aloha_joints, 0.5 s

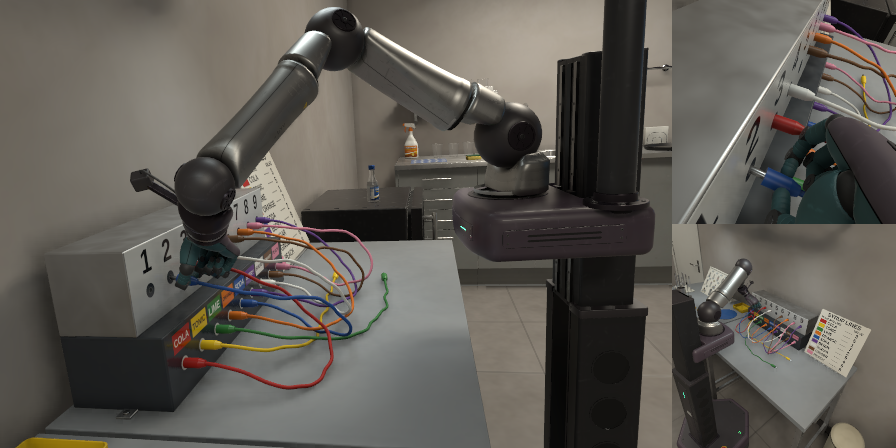R joints -10 59 35 77 105 -83 -6, 618 161 158, 44 -6 -90, -12 -99 0, 3, tips 19 34 106, 19 58 108, 6 45 63, -10 43 56, -22 41 51. Torso joints 805. Base. Camera 313 925 416, 7 -97 -21, -100 -6 -7
[-0.181, 1.035, 0.614, 1.349, 1.841, -1.448, -0.110, 0.03, 0.019, 0.034, 0.106, 0.019, 0.058, 0.108, 0.006, 0.045, 0.063, -0.010, 0.043, 0.056, -0.022, 0.041, 0.051, 0.805, 0.000, 0.000, 0.000]

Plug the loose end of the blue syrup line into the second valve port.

[-0.186, 1.039, 0.616, 1.309, 1.858, -1.473, -0.118, 0.00, 0.020, 0.050, 0.098, 0.022, 0.040, 0.096, 0.006, 0.045, 0.063, -0.010, 0.043, 0.056, -0.021, 0.041, 0.051, 0.805, 0.000, 0.000, 0.000]
